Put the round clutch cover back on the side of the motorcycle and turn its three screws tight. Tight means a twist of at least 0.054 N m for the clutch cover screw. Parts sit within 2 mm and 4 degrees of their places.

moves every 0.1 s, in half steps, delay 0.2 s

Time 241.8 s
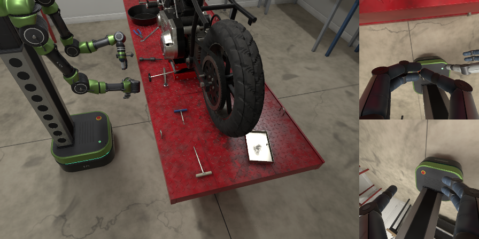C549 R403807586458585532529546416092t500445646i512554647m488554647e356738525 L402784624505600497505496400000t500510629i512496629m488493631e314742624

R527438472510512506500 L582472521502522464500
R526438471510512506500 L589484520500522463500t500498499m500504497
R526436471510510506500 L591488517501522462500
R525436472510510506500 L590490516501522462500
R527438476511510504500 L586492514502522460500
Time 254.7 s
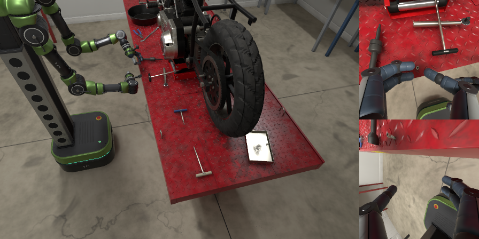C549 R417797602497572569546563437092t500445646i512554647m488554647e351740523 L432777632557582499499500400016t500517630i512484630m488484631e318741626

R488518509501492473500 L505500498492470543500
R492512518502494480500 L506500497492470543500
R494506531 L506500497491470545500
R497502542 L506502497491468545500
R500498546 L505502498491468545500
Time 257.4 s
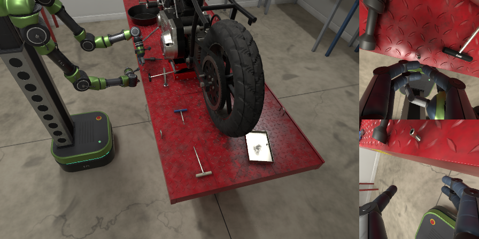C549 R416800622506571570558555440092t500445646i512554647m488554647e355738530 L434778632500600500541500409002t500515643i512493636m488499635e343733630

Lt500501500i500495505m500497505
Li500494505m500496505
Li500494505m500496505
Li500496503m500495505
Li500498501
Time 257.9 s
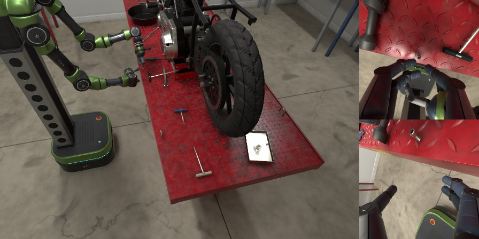C549 R416800622506571570558555440092t500445646i512554647m488554647e355738530 L434778632500600500541500409011t500519645i512485645m488497642e343733630

L498500499m500498501
L498514499m500499501
L499530502
L497542501
L497546501
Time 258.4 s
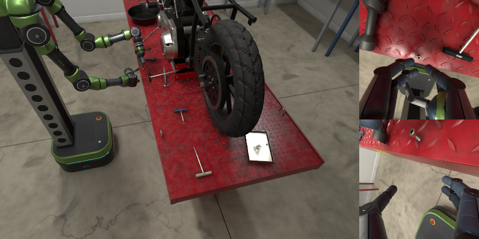C549 R416800622506571570558555440092t500445646i512554647m488554647e355738530 L434780632500600500541500409015t500519645i512482647m488492647e343734630

L498538499
L498528499
L498518499
L498512499
hold
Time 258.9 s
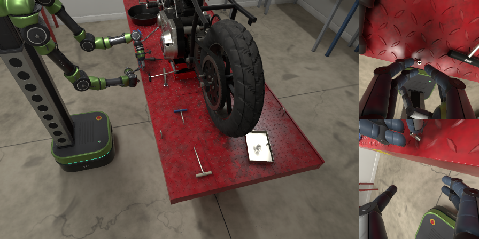C549 R416800622506571570558555440092t500445646i512554647m488554647e355738530 L434787632500600500541500409015t500519645i512482647m488492647e342734630

L498504499
hold
hold
hold
hold
hold
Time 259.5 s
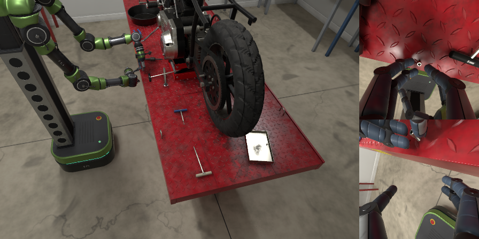C549 R416800622506571570558555440092t500445646i512554647m488554647e355738530 L434788632500600500541500409015t500519645i512482647m488492647e342734630

L498500499
L498502499
hold
L498502499
L498502499
L498504499
hold
L498502499
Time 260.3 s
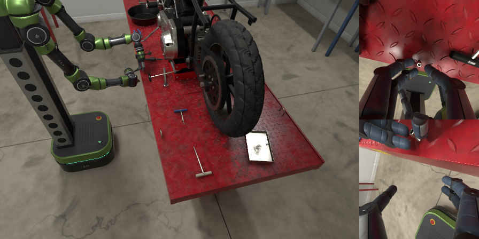C549 R416800622506571570558555440092t500445646i512554647m488554647e355738530 L434789632500600500541500409015t500519645i512482647m488492647e342734630

hold
L498500499
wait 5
Lt500498501i500502500
hold
Li500502500
Lt500497500i500503500
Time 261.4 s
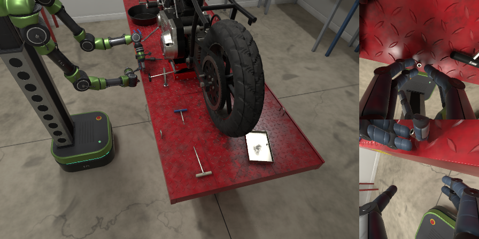C549 R416800622506571570558555440092t500445646i512554647m488554647e355738530 L434790632500600500541500409014t500518646i512483647m488492647e342734630

Lt500497500
Lt500496500i500503500
Lt500496499i500503499
Lt500496499i500503499
Lt500496499i500503499
Lt500496499i500503499
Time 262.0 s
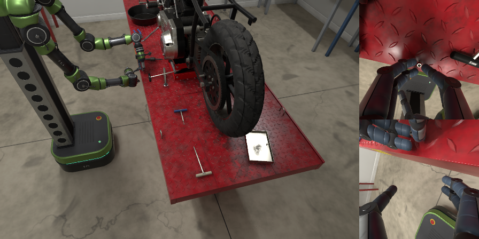C549 R416800622506571570558555440092t500445646i512554647m488554647e355738530 L434790632500600500541500409006t500513646i512487646m488492647e342734630

Lt500496499
Lt500496499
Lt500496499
Lt500496499i500502500
R497496496 Lt500495499
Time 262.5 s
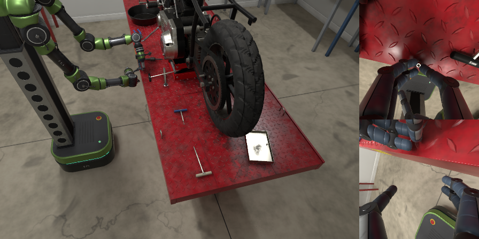C549 R416800622506571570558555440092t500445646i512554647m488554647e355738530 L434790632500600500541500409001t500509645i512488646m488492647e342734630

R491490483 L498492499t500495498
R485484466 L498486499
R480478454 L497470501
R479474447 L496456500
R480470445 L497444501
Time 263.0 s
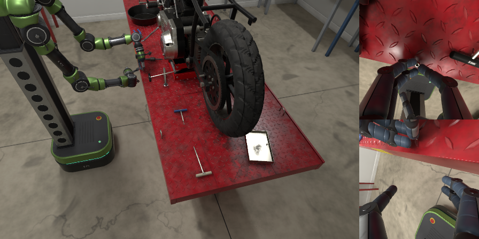C549 R415799619506571570558555440092t500445646i512554647m488554647e354739529 L434789632500600500541500409000t500506644i512486647m488492647e342734630

R480470445 L498438499
R479470443 L499436497
R480472445 L500440496
R486478460 L500454496
R490486476
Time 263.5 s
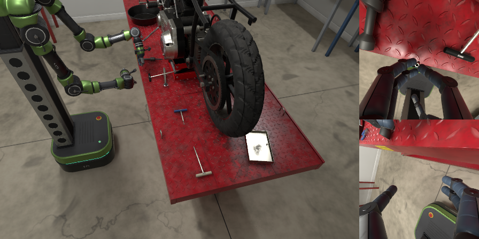C549 R412794609506571570558555440092t500445646i512554647m488554647e345741522 L434778632500600500541500409000t500506644i512486647m488492647e342734630

hold
R497498496
hold
hold
R524462486506500490500 L511498513503506486500
R550424473512498482500 L523498524509510471500
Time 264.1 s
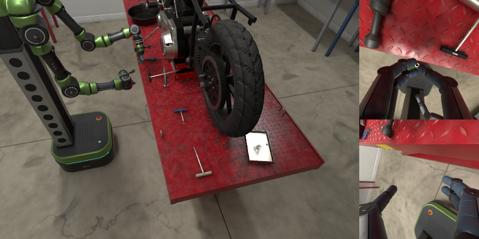C549 R411792605506571570558555440092t500445646i512554647m488554647e341742520 L434774631500600500541500409000t500506644i512486647m488492647e343733630

R574394466519498474500 L534496528514514459500
R586384466521498471500 L541494525516516454500
R589384472523498467500 L542490519519518453500
R593384477525498464500 L543486513521518454500
R596392480527500460500 L542480507522516453500
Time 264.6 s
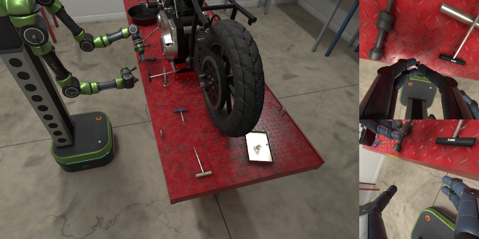C549 R421777601513563576565552445092t500445646i512554647m488554647e345741520 L440774636520598506534499406000t500506644i512486647m488492647e339735630

R599400482528500458500 L539476504522516453500
R599422487529502457500 L536472502524516454500
R598442493530502455500 L536468502524516454500
R594468500530504455500 L534466501525514455500
R591490505530506455500 L531464497527514456500
